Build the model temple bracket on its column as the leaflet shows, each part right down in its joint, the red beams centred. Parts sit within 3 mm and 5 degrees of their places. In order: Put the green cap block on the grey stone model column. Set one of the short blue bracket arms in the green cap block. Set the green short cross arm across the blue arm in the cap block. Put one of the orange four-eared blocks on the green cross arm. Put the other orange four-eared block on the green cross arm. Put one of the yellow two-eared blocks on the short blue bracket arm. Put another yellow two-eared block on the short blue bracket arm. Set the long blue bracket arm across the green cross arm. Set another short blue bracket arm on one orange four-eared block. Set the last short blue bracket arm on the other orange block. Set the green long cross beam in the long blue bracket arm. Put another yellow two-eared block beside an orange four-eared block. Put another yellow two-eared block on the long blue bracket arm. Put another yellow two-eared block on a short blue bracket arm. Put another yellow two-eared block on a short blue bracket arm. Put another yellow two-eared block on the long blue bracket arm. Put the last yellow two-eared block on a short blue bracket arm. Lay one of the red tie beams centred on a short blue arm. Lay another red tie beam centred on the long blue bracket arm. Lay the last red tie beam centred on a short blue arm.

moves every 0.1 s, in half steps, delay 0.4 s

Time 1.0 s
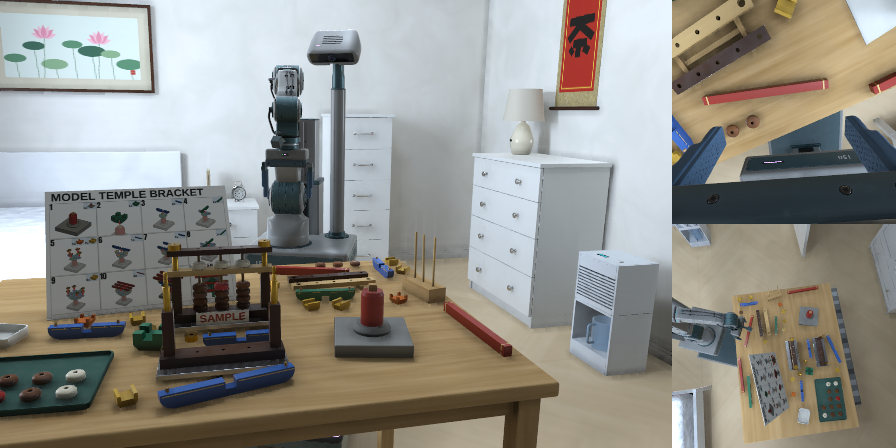C510 R468552630501600500401501514110e461470714

hold
R500496500
R500488500e500488500
R500476500e500474500
R500464500e500460500
R500454500e500456500
R500444500e500454502
R500444500e500456502
R500450500e500456502
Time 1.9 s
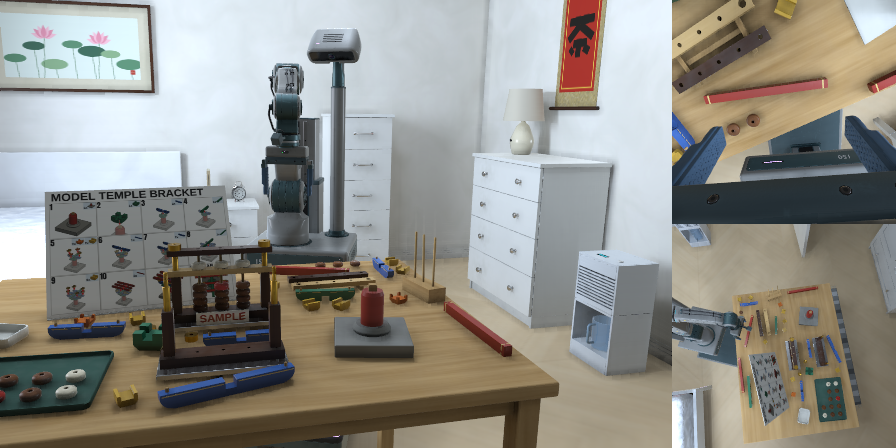C510 R468550630501600500401501514110e461468714

R500456500e500456500
R500456500e500456500
R500460500e500456500
R500458500e500456500
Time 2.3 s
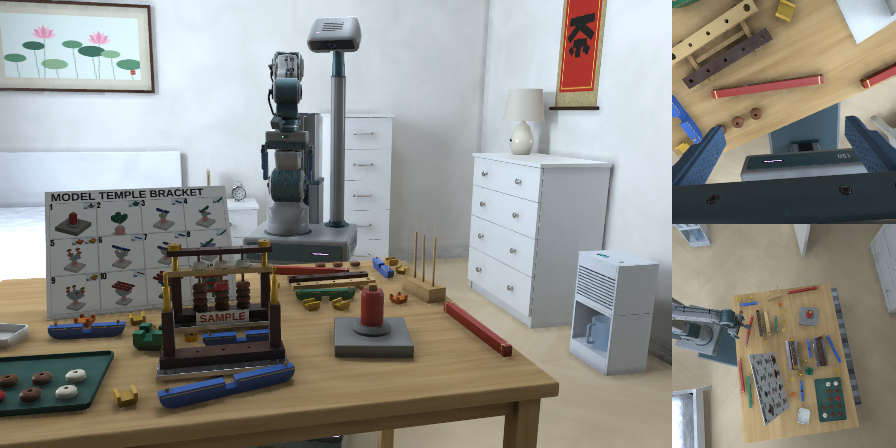C510 R468539630501600500401501514110e461459714

R500456500e500456500
R500456500e500456500
R500458500e500456500
R500458500e500456500
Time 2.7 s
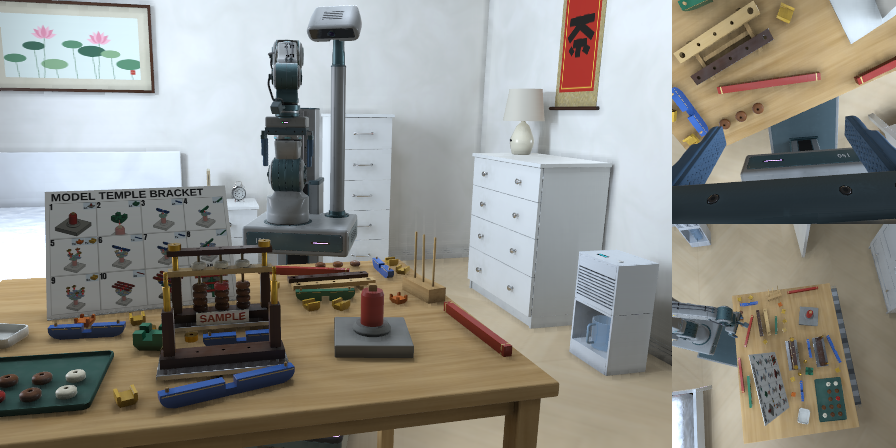C510 R468530630501600500401501514110e461450714

R500458500e500456500
R500456502e500456500
R498456500e500456500
R498458500e500456500
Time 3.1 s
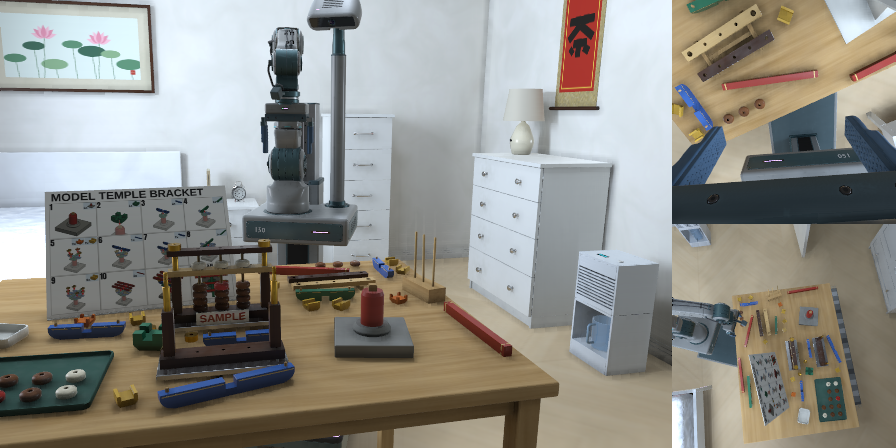C510 R468521630501600500401501514110e461441714

R500466500e500456498
R500478500e500464498
R500490500
hold
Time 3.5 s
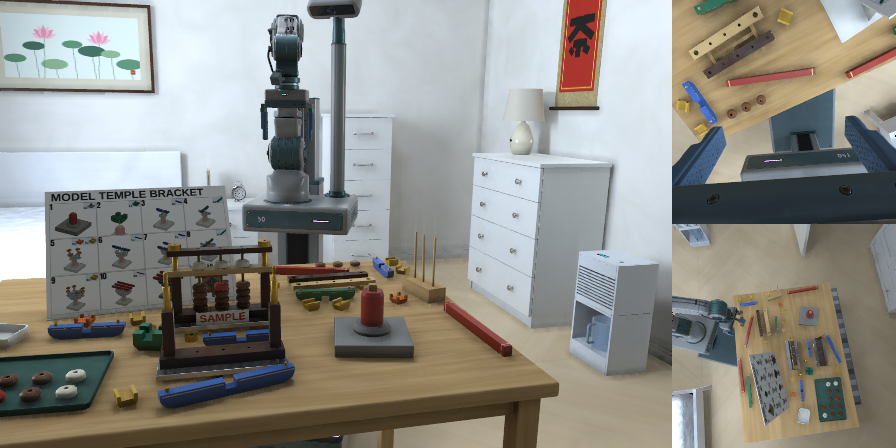C510 R468512630501600500401501514110e461432714

hold
hold
hold
B501500500
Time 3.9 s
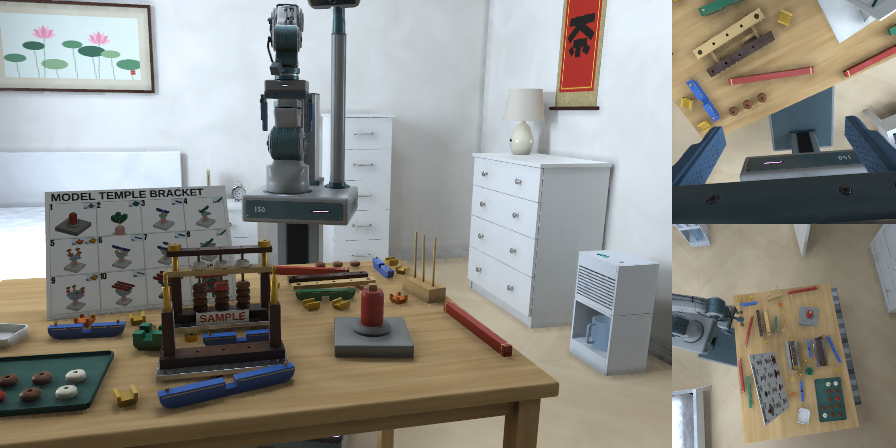C510 R468507630501600500401501514110e461425714

B507500504
B520500511
B535501519
B548501526
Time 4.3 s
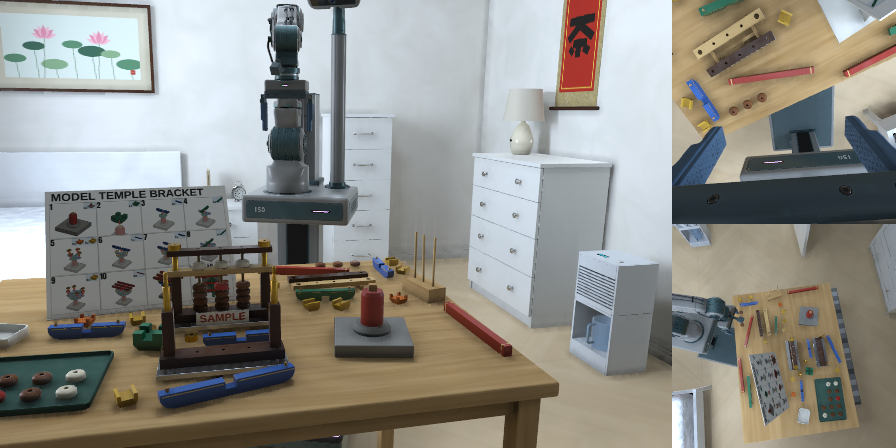C510 R468507630501600500401501514110e461425714

B557502530
B563502532
B565502533
B562502531
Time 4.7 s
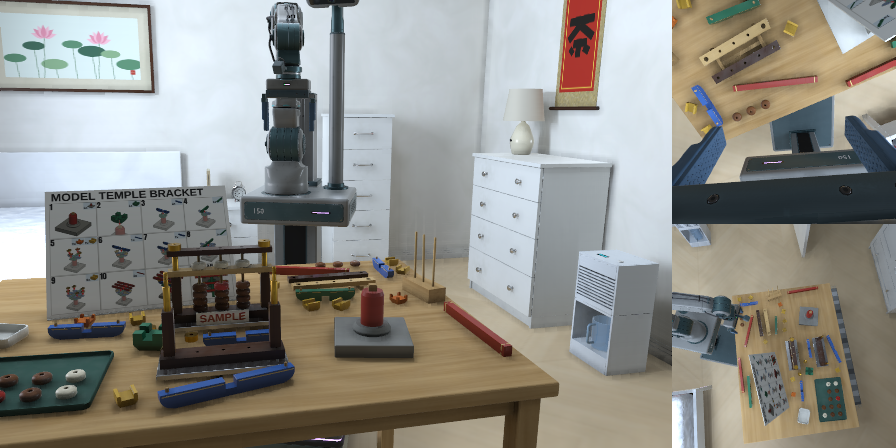C510 R471507621501600500401501511110e461425707

B555501529
B545501524
B532501516
B517500509
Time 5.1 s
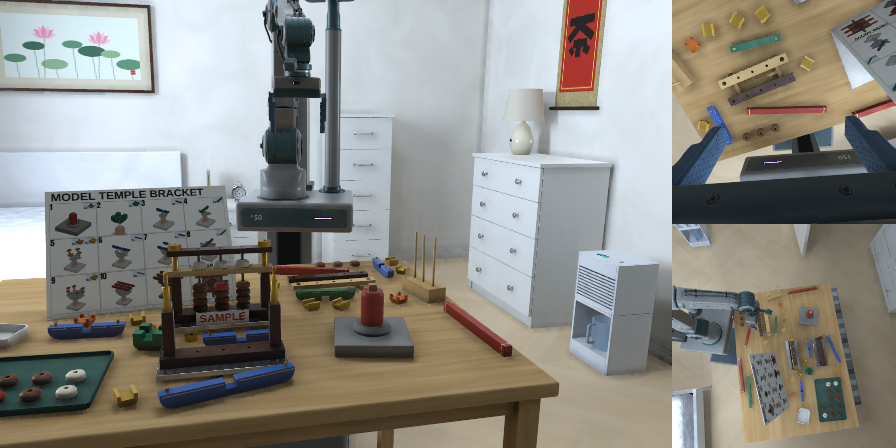C510 R478507596501600500400501502110e461425682

hold
hold
hold
hold
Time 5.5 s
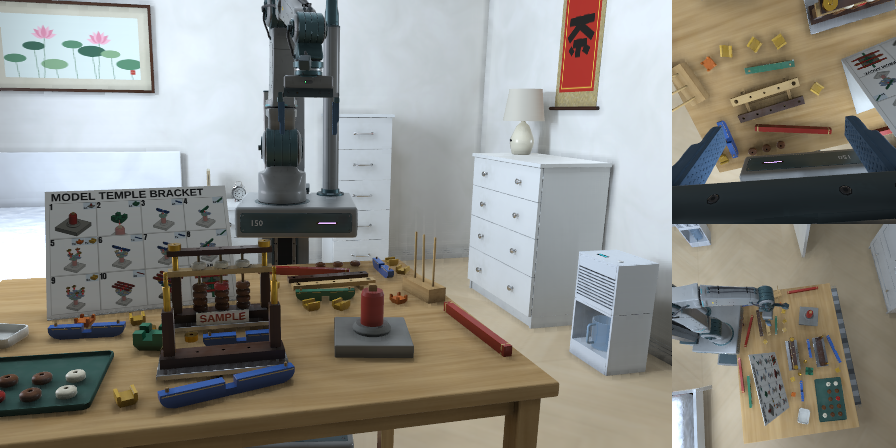C510 R485508580501600500400501495110e462425663

hold
hold
R489502491500498500500
R478506478500494500500
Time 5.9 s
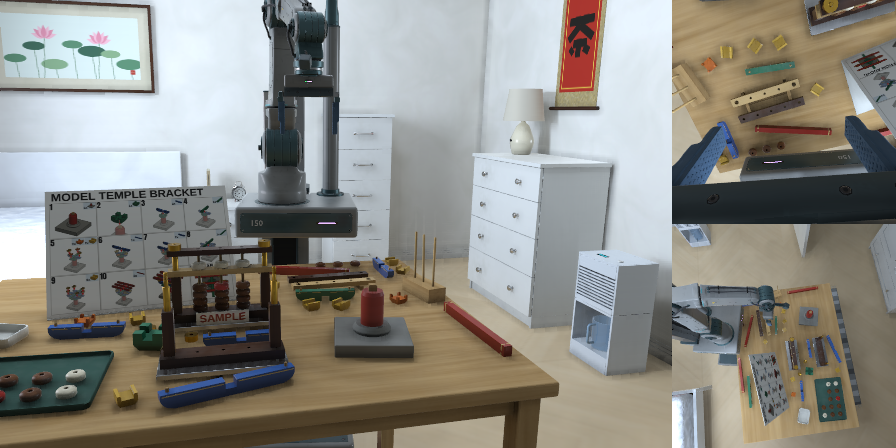C510 R485507581501600500400501495110e462425662

R467510467500490500500
R463512461500486500496
R454516454500482500500
R445518445500478500496
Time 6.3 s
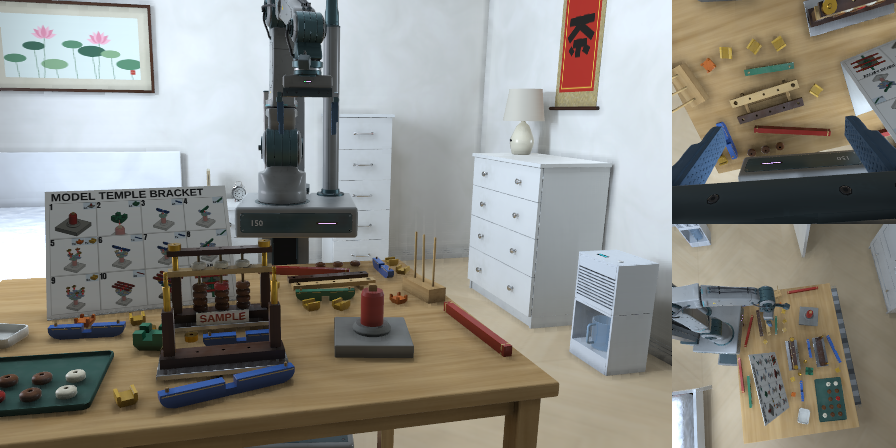C510 R483508580501600500400501494110e462425661

R435522438500472500500
R432522432500466500496
R430522432500462500500
R430522432498462500497
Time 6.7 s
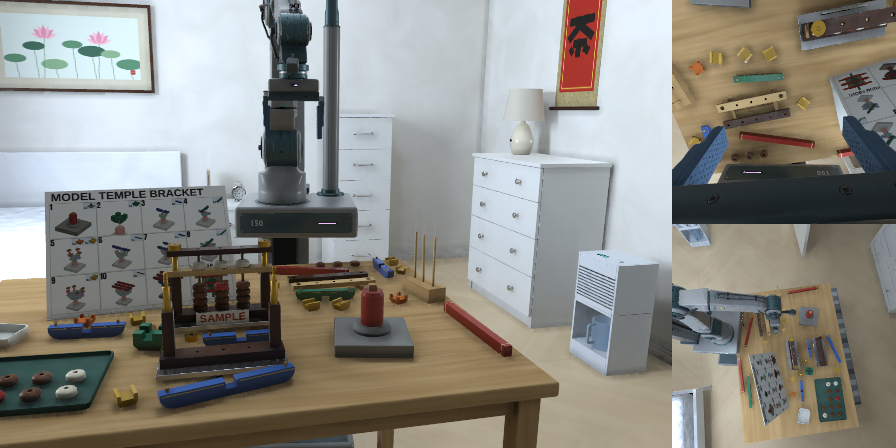C510 R475510571501600500401501483103e462426655

R433522434498462500500
R437520436498460502496
R439522439500460502500
R441524441500460500497
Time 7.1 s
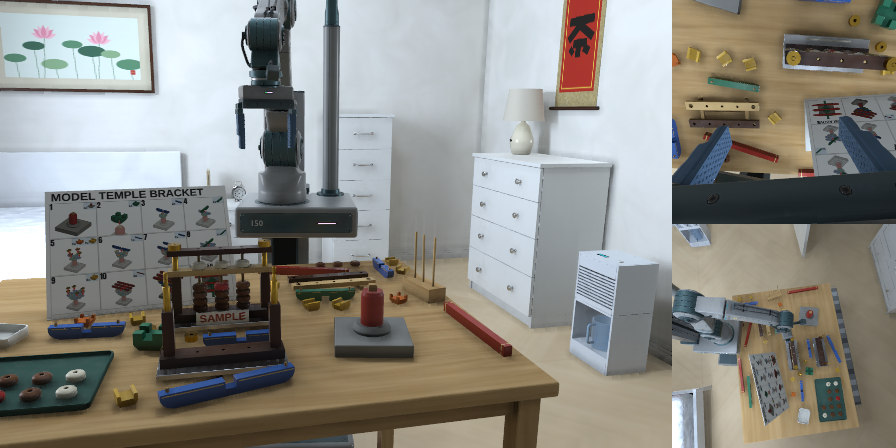C510 R461515558501600501408501460096e460428642

R439526440500462500500
R439528440498462500496
R441532441498460500500
R441536443498460500497
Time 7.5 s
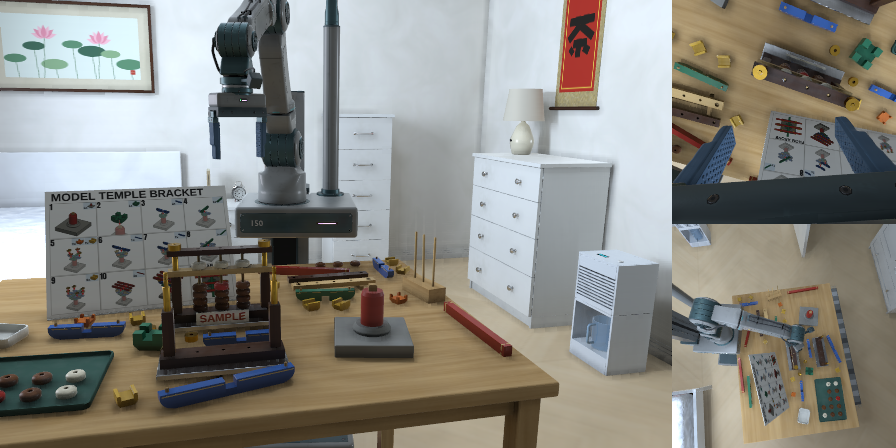C510 R447519545500600501423501436089e456433629

R441540443498462502500
R443544443498462502496
R443550441500460500500
R441560443500460500497
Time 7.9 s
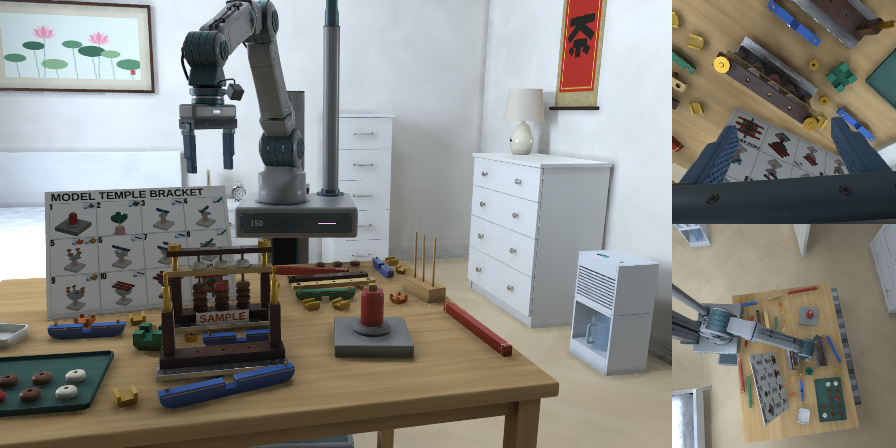C510 R435525533501600501444501417082e450440616

R443572445500462500500
R450582451498464500500
R459592458498468500500
R469598467498472500500
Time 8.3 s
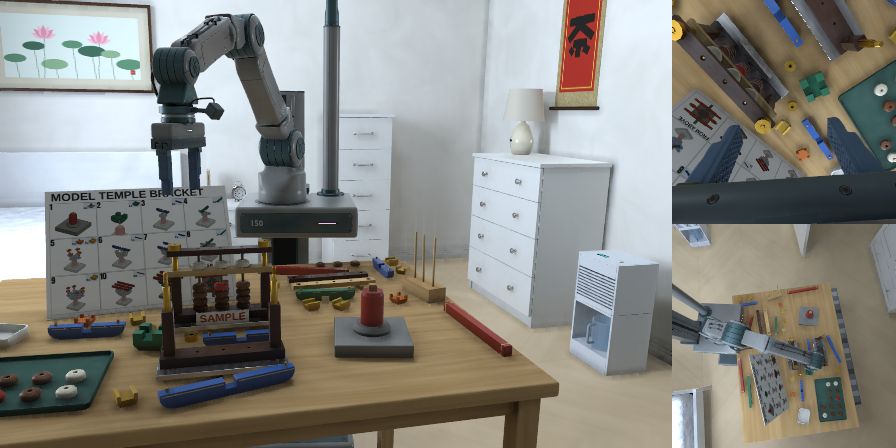C510 R422535521500600501469501405075e442450604

R480604478498482502500
R489606489500490502503
R496604498
R500600500498498500495
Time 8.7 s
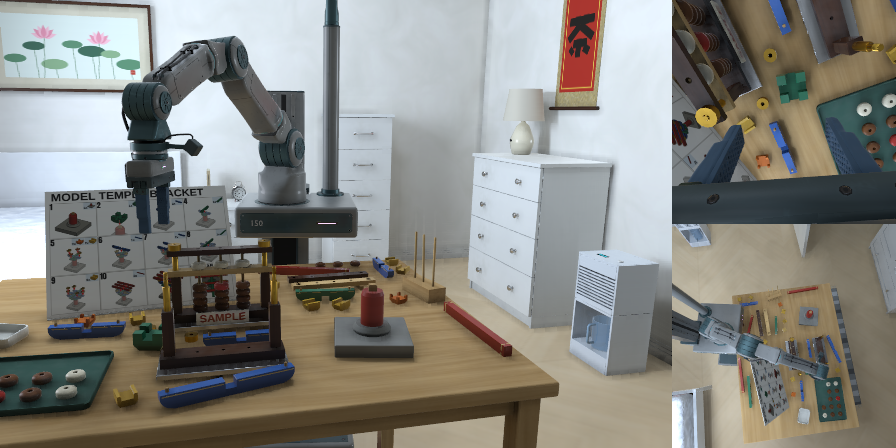C510 R412552511500600501493501400075e434465593

R500592502498500500500
R500580502
R500566500
R500556500
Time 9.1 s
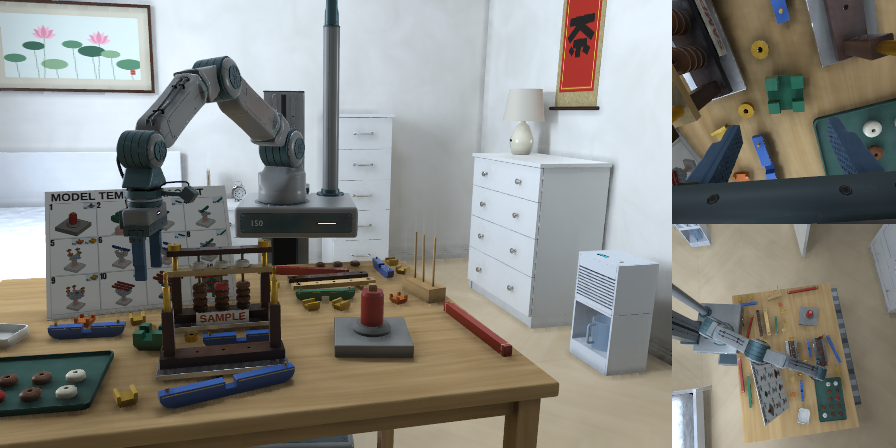C510 R410574509500600501500501400077e430477586

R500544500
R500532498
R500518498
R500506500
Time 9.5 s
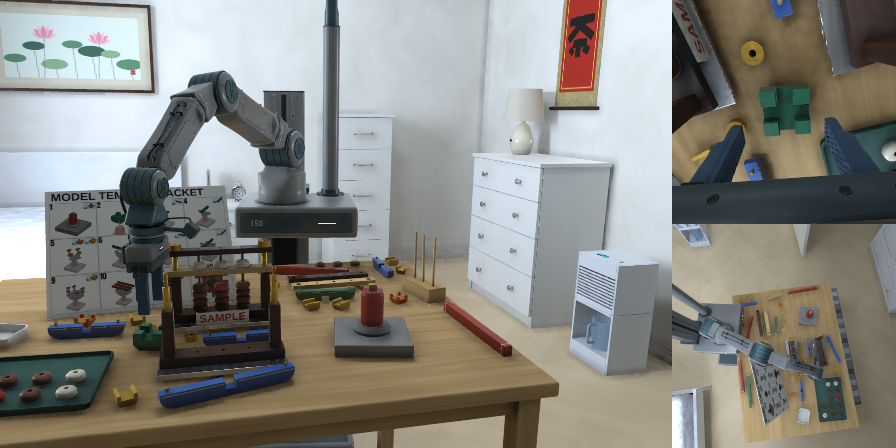C510 R410589509500600501500501400073e429485583

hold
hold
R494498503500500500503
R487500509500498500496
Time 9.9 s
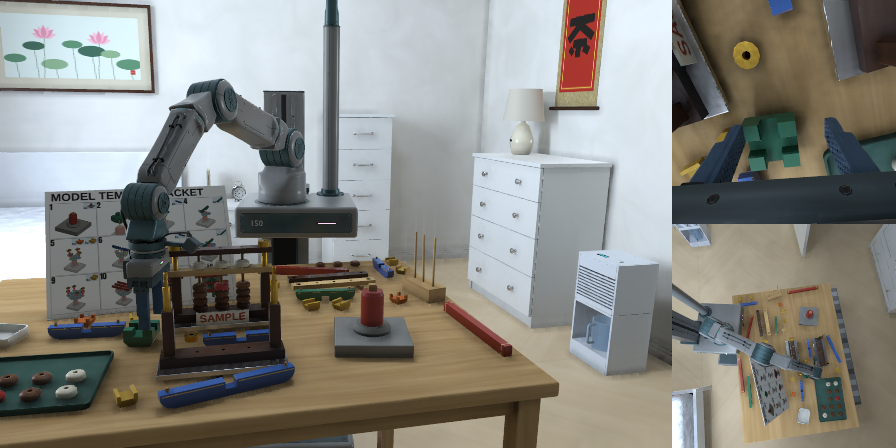C510 R410595509500600501500501400073e428490581

R481500512500496500500
R477502512500496500495
R475508512500496500500
R477516512500494500500
R485524509
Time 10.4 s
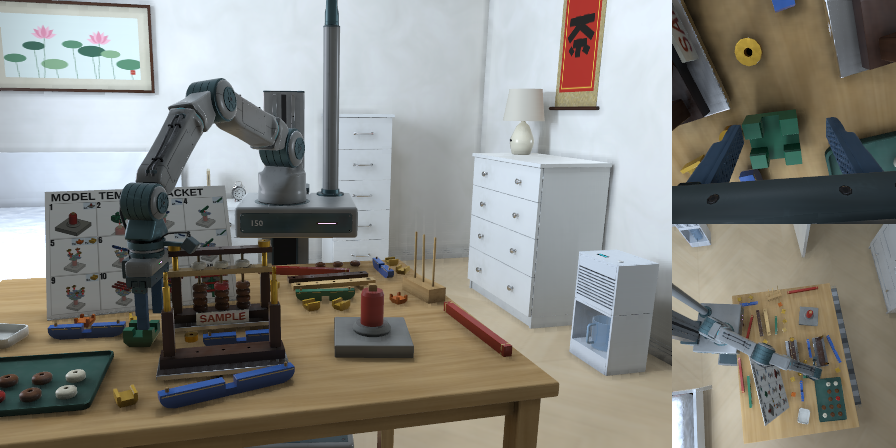C510 R409595510500600501500501400072e428489582

R494528503
R500530500
R500526500
R500520500
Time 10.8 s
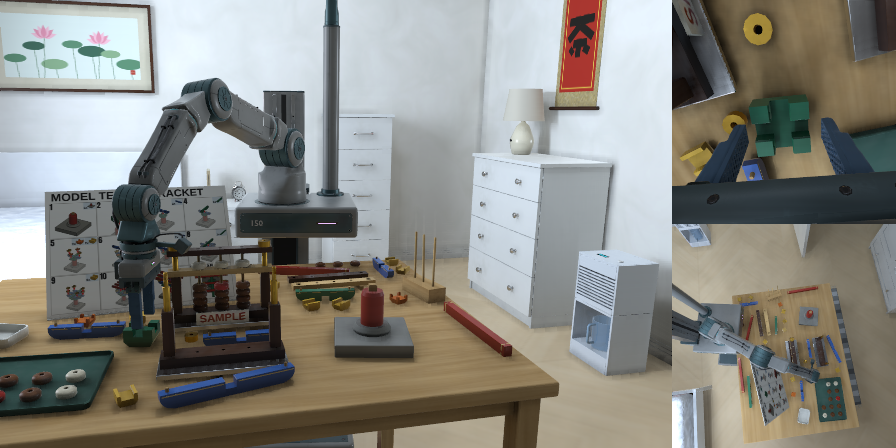C510 R404597513500600501504501400067e424490583

R500516500
hold
hold
R500500500
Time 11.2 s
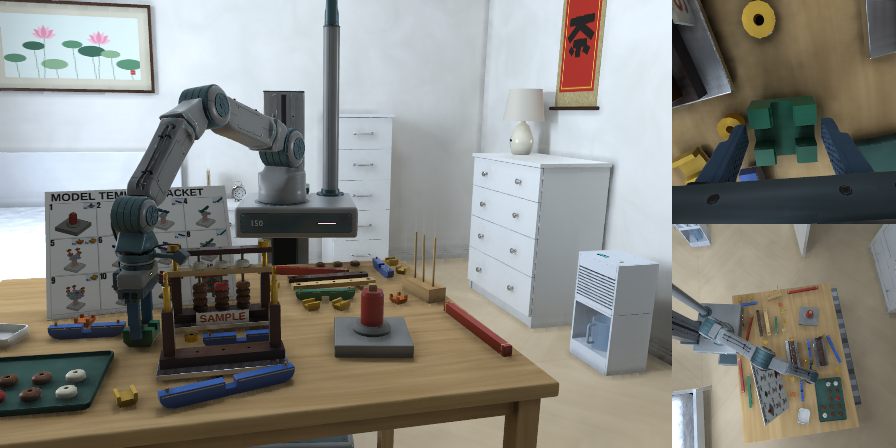C510 R403603513500600501505501400067e424494582

R500500500500500500494
hold
R500500500500500500494
hold
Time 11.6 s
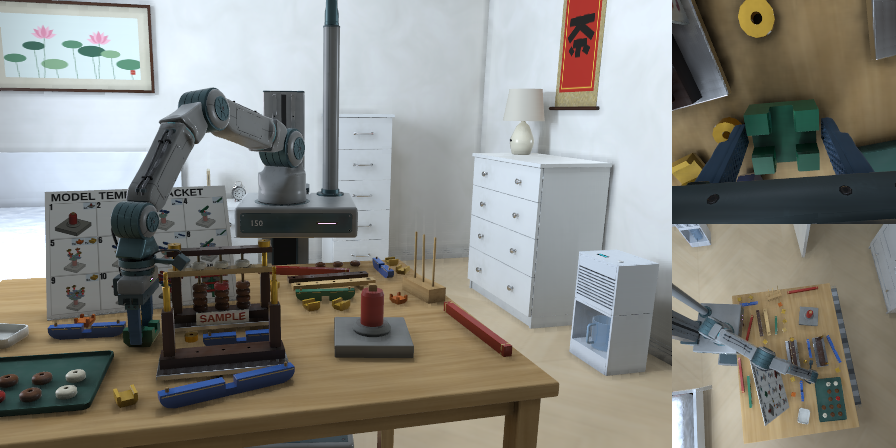C510 R403605513500600501505501400067e424495581

R500500500500500500494
hold
hold
hold
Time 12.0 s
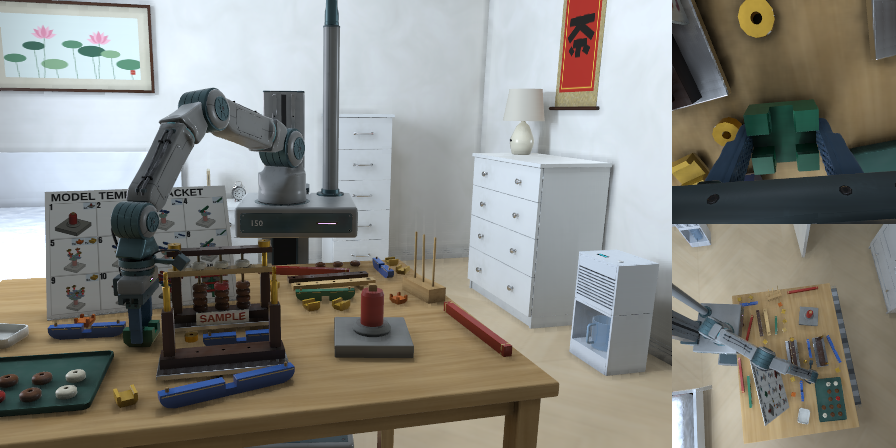C510 R403605513500600501505501400055e424495581

R500488500
R500472500
R500456500
R500448502
R500436500
R500424500
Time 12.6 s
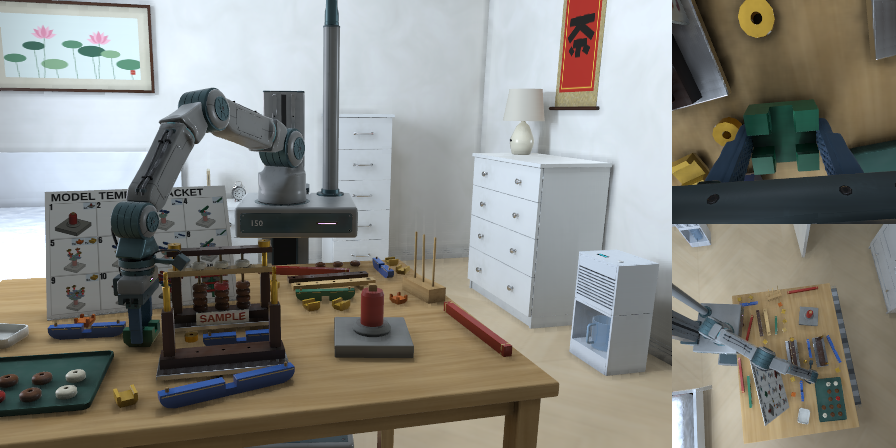C510 R403604513500600501505501400055e424494582

R502412500
R508404501
R524400500
R544404500
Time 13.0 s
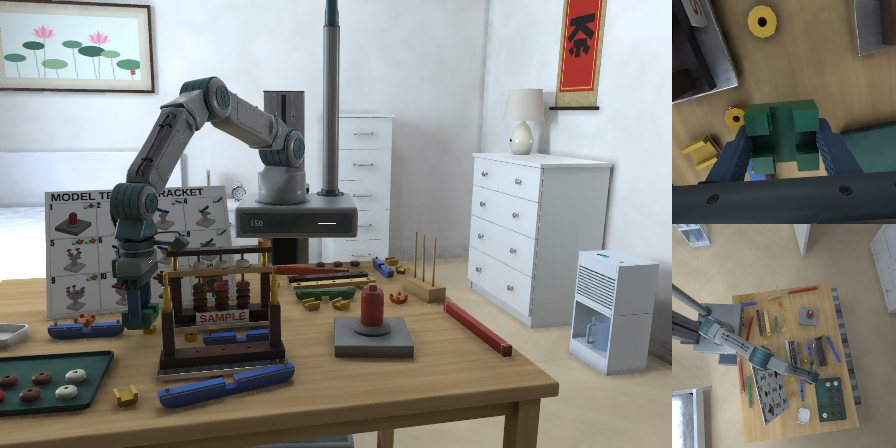C510 R403594513500600501505501400055e424487584

R568422502500502500500
R586442503
R598462504
R606474505
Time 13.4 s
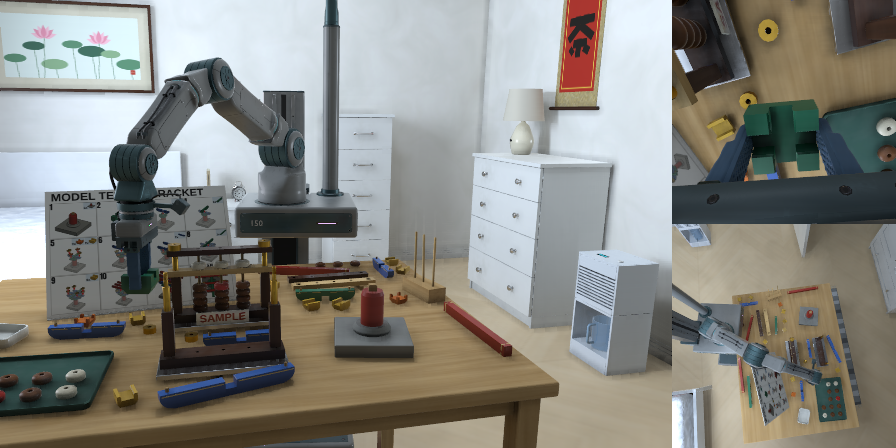C510 R405575513500600500504500400055e426476588

R610488506
R610494506
R610500506502502498500
R610500506
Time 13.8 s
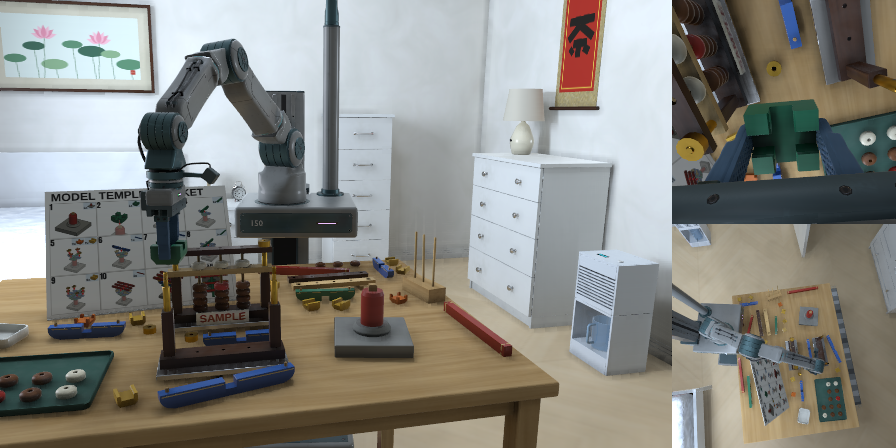C510 R422562513500600500504500400055e435466592

R612502504
R612500502
R610500504500502500500e562498497
R610502506
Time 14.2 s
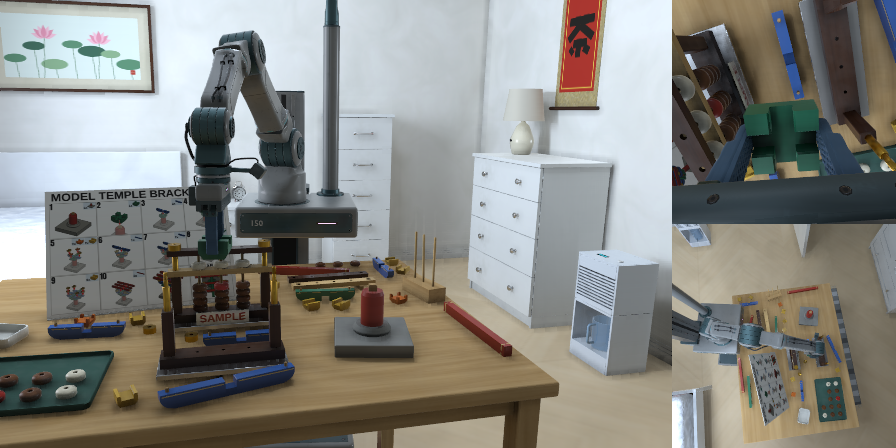C510 R444560514500600501503501400055e446461592

R612500506
R610498504
R610498504
R608502503
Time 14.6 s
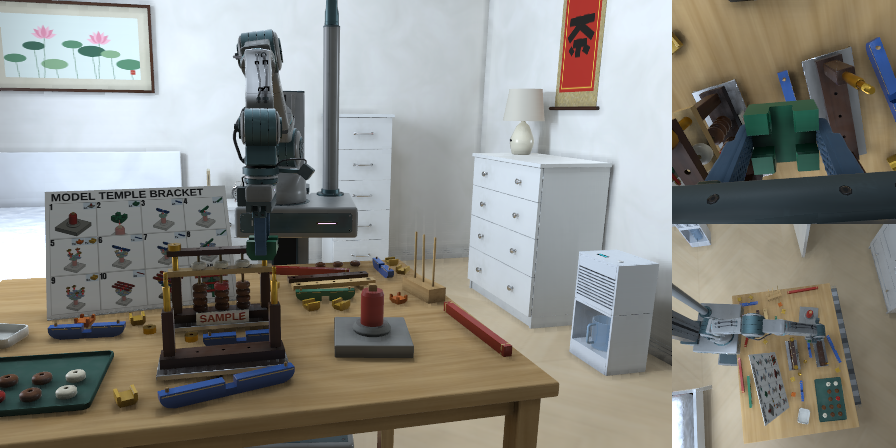C510 R467561515500600501502501400055e457461591

R604506503
R596512504498502500500
R584518503
R572522502
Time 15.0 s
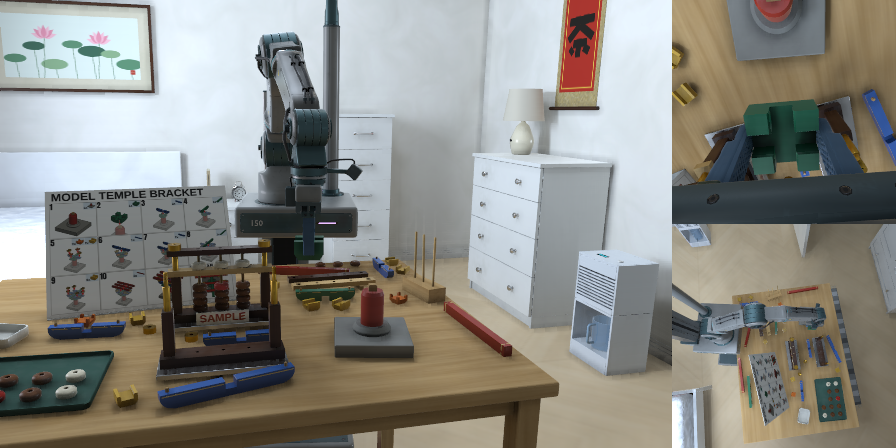C510 R489561515500600501502501400055e469462590

R554530501
R538536501
R520534502
R508526501
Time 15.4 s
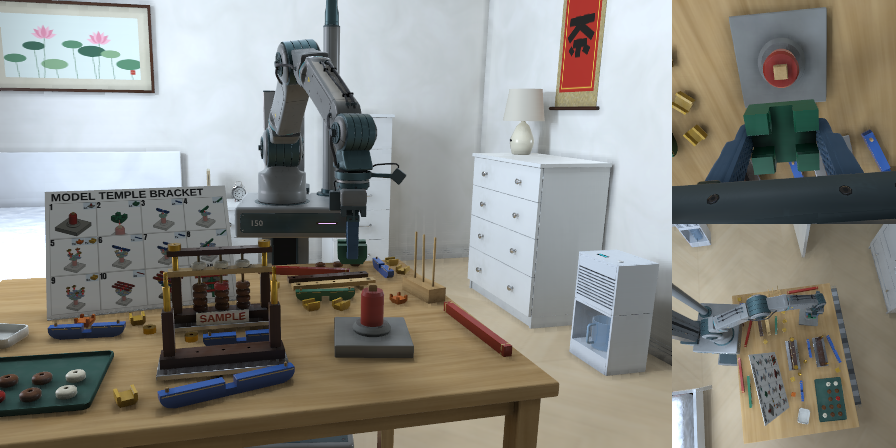C510 R509563516500600500501500400055e479467589

R500514500
hold
hold
hold
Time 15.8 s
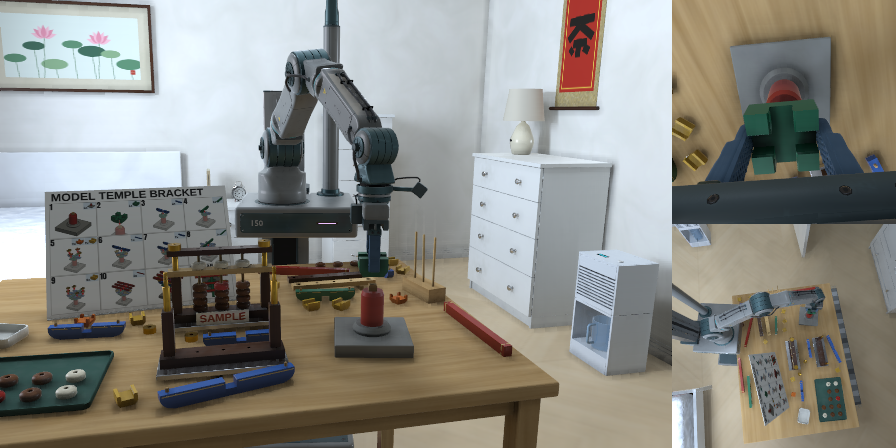C510 R518570516500600500501500400055e485472587

hold
R500502498502500500500
R500506498
R500512500
R498516502
R498516502
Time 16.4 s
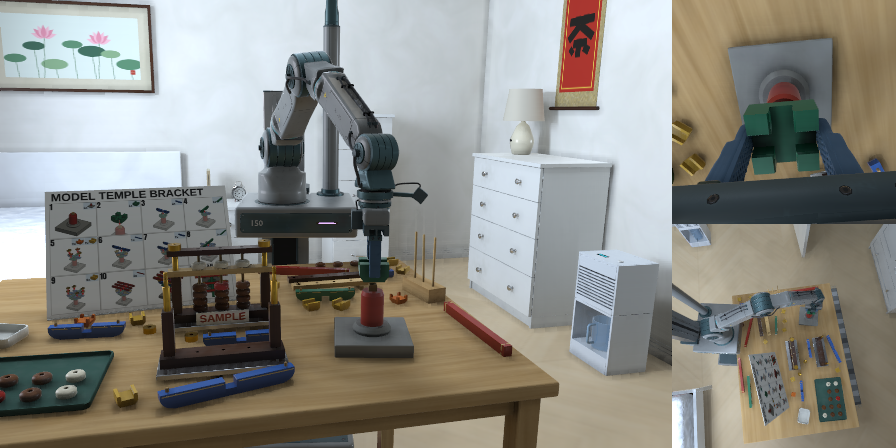C510 R518572516500600500501500400055e485473586

R500512500
R500510500
R500510500
R500510502
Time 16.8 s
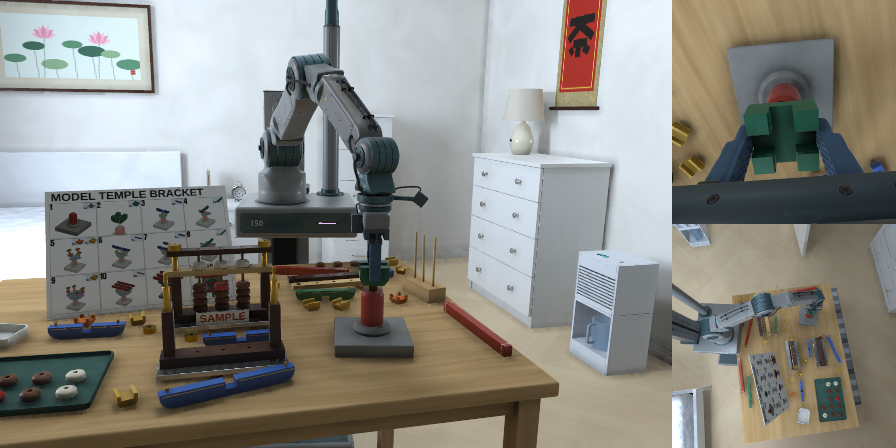C510 R518574516500600501501501400055e485474586

R500508500
hold
R500502500
hold
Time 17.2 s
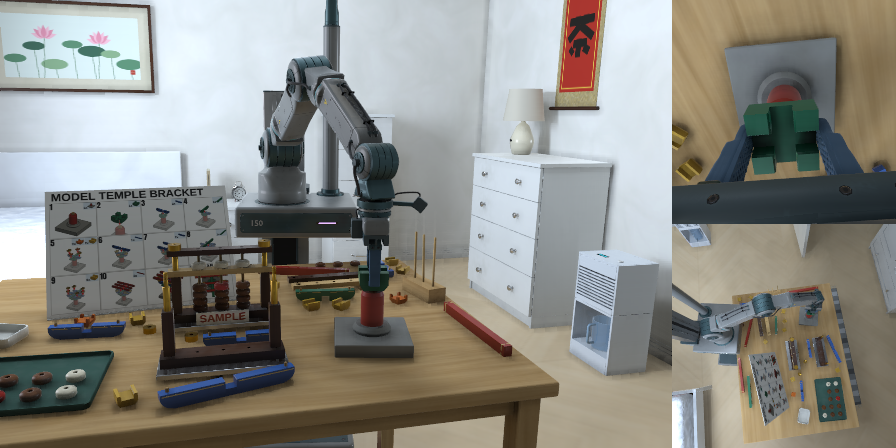C510 R518576516500600501501501400055e485476585

hold
R500502502500500498514
R500502502500500498512
hold
hold
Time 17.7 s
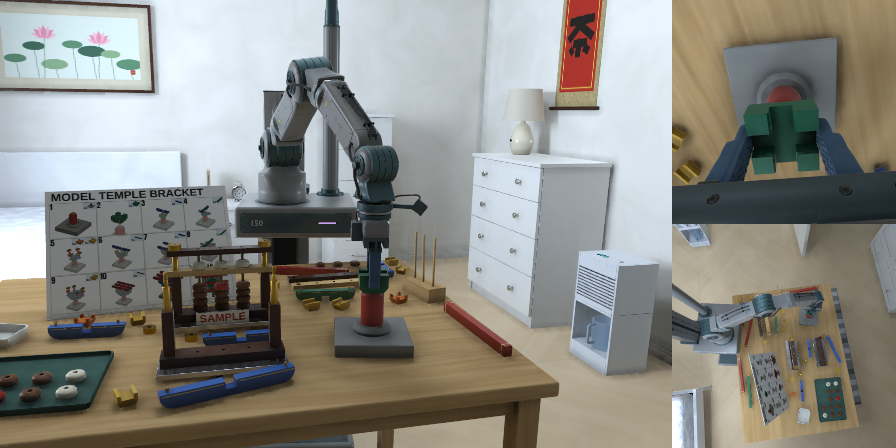C510 R518577516500600501501501400055e485476585

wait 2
R500488500
R500474500
R500460500
R500450502
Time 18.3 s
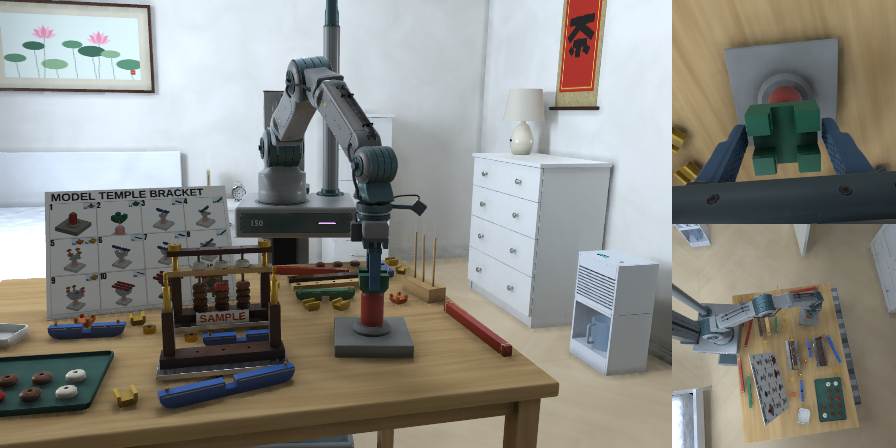C510 R518578516501600501501501400067e485476585

R501446516500504500500
R505448537500508500503
R508462565500514500500
R512478587502520500494
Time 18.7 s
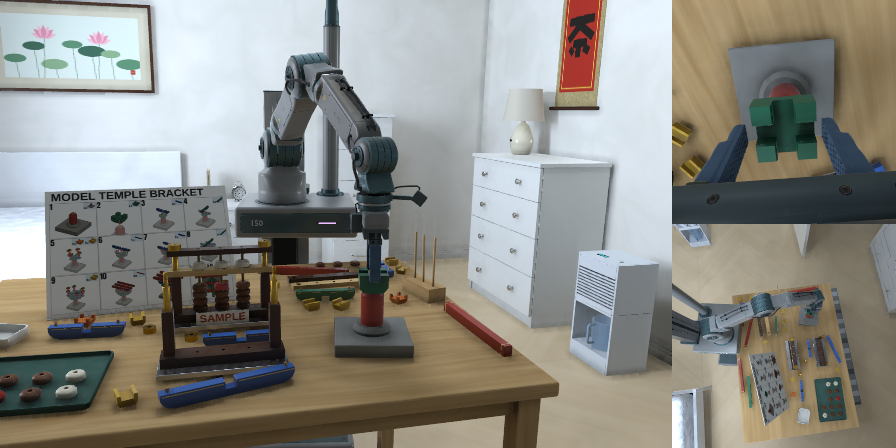C510 R518572516501600501501501400067e484474586

R513494604502524502500
R515502610500528502495
R516508612500530500500
R515508610500532500497
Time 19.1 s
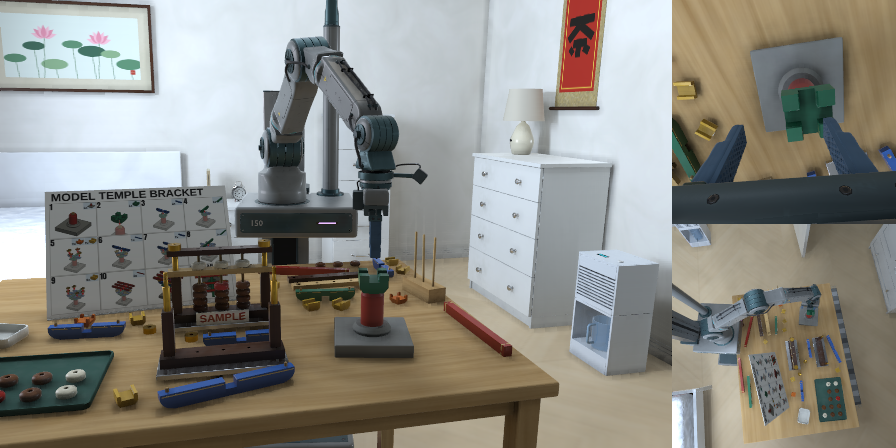C510 R519563526501600501494501400069e484464592

R515510608502534500500
R517510610502536500497
R517512610502538500500
R515512610500538500497
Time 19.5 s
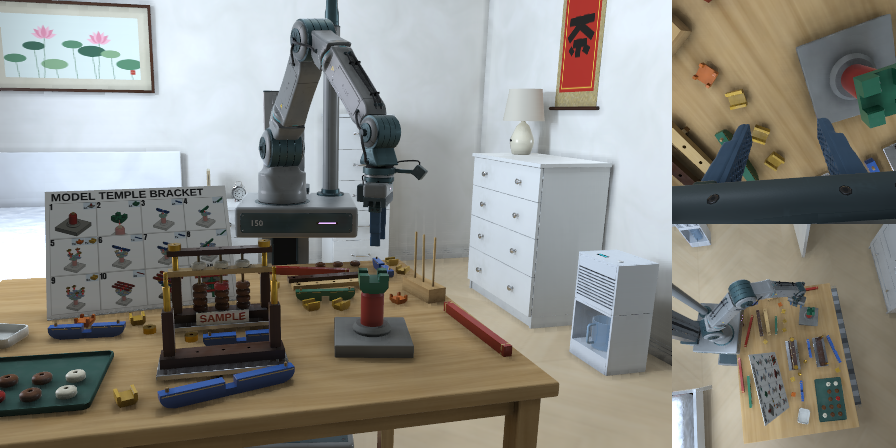C510 R523564548501600500474501403056e486452605

R515512608500538500500
R517510608500538500496
R517510608502540500500
R517510610502540500497
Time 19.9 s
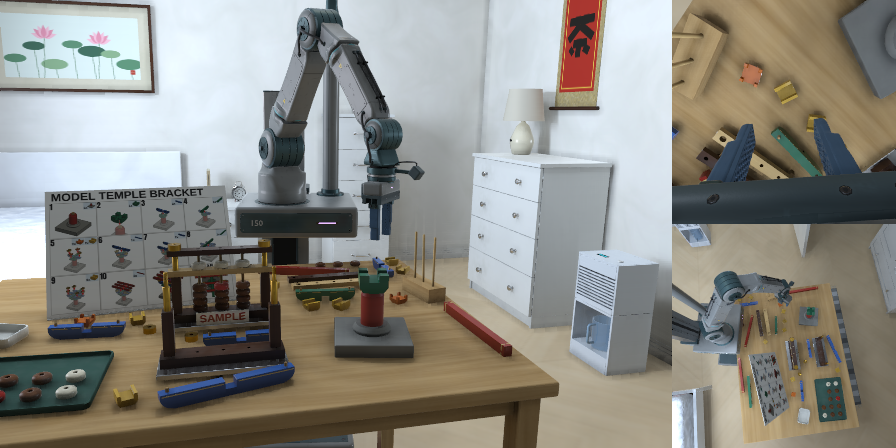C510 R527566570501600501450501414050e489444616

R515510610502538500500
R515508610500536500497
R515510610500536500500
R515514610500534500500
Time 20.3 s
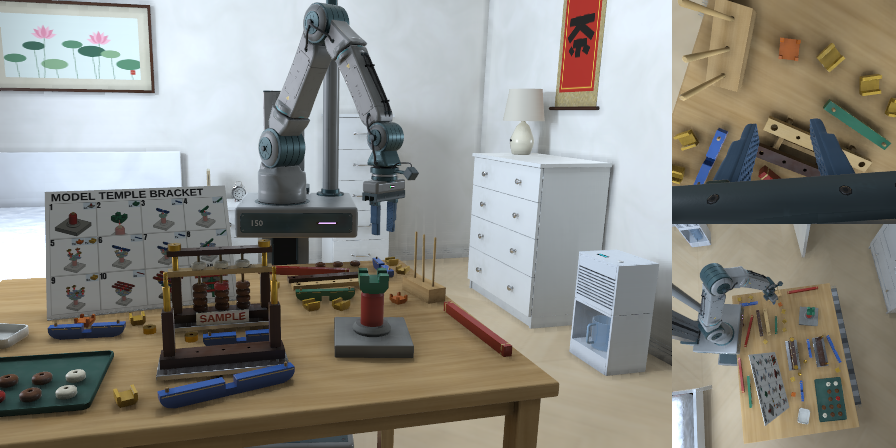C510 R530568592501600500428501431043e493439628

R513522608502532500500
R511530603502528500496
R508542595502526500500
R503554585500522500500
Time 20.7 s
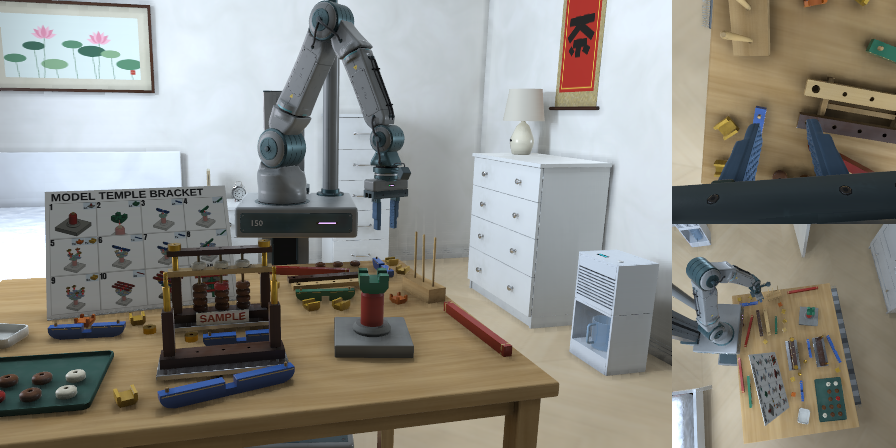C510 R534570615501600500413501452041e497436640

R498562564500518500500
R494566542500512500500
R492562521
R491556509502502500500
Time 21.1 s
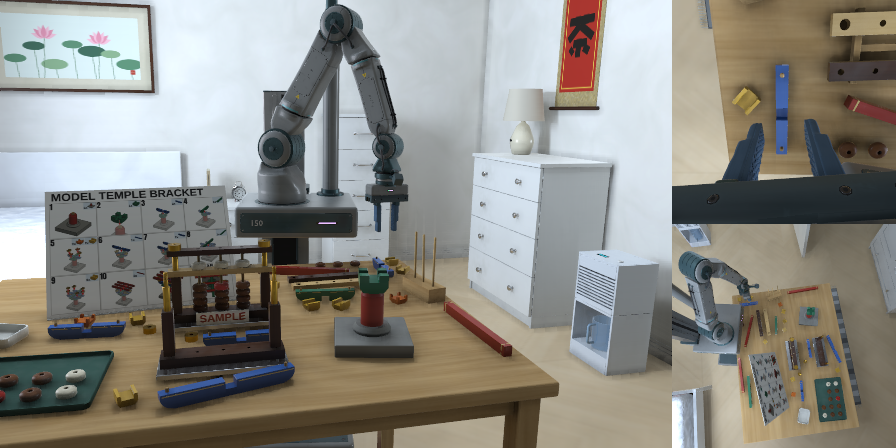C510 R536577635501600500405501470037e503437649

R492544503
R494534499
R496518500
hold
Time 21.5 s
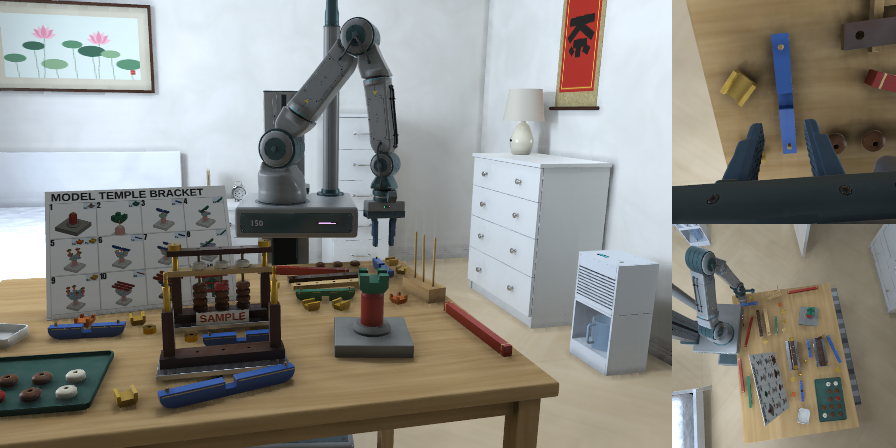C510 R535590643500600500403500477037e516445651

hold
R502508502500500500497
R502516502498500500505
R502524502
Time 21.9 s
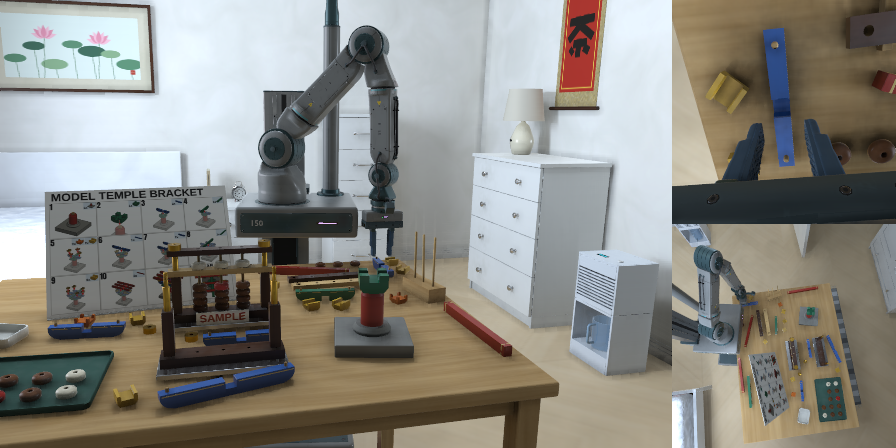C510 R534596643500600500403501477037e522450646

R500524502
R500524500
R500522498
R500518500
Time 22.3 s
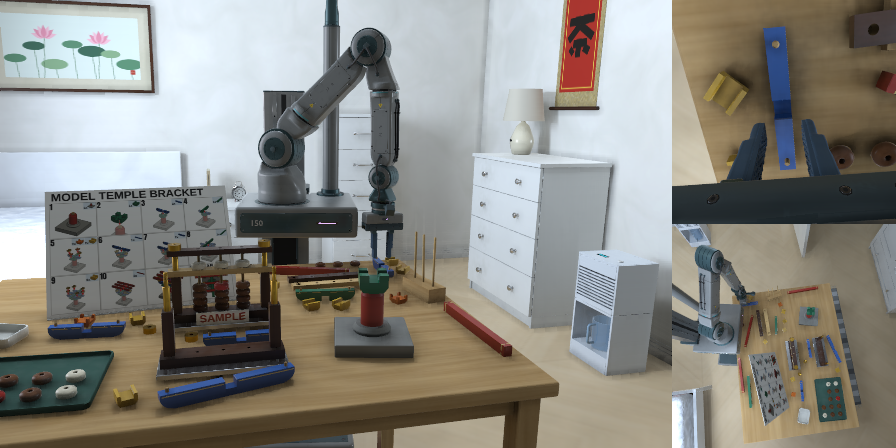C510 R535598643500600500403500477032e524452646

R500514500
hold
hold
hold
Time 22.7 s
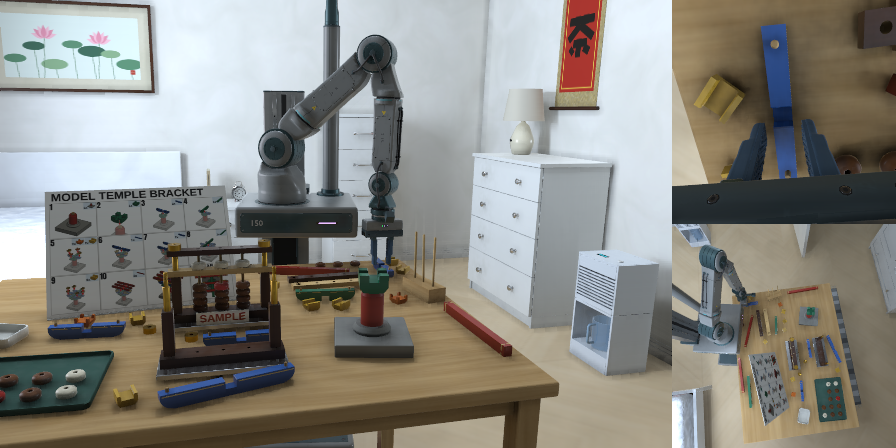C510 R535603643500600500403500477032e528456645

R500500500500500500494
hold
R500500500500500500494
hold
R500500500500500500494
